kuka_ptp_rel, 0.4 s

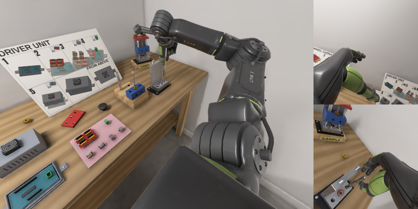R joints 138 80 -122 104 -123 99 -99, 429 -547 160, 4 -11 -99, 40 -91 11, 24, tips 15 28 124, 24 68 125, 6 67 125, -10 41 60, -22 40 54. L joints 104 56 -34 126 66 -93 106, 397 192 466, 65 -64 -41, -76 -54 -37, 96, tips 15 12 123, 21 -106 124, 4 -106 125, -13 -107 122, -28 -104 102. Torso joints 330. Base. Head -50 45. Camera 73 -63 441, 45 -54 -71, -76 -64 0

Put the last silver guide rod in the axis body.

R: PTP_REL {A1 1.58, A2 -1.84, A3 2.50, A4 -2.42, A5 1.54, A6 2.59, A7 -2.86}
R: GRIP(23.0)
R: SET_index({index_x -0.1, index_y -1.8, index_z 0.3})
R: SET_ring({ring_x 0.1, ring_y 0.1, ring_z 1.0})
R: SET_little({little_x 0.5, little_y -0.9, little_z 1.9})
